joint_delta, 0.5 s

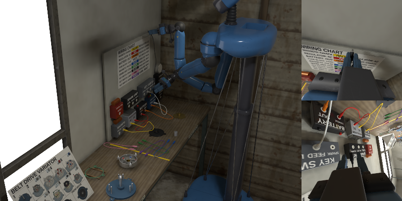R joints -10 2 110 40 -64 135, 558 -4 251, 56 68 -47, -79 62 -3, 32. L joints -36 52 125 -36 -103 2, 588 4 694, 97 0 -26, 0 -100 0, 11. Torso joints 788. Base. Camera -474 2189 1256, 40 -82 -41, -90 -44 1

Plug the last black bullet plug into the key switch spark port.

R500500501500499501468 L500500500500500500489
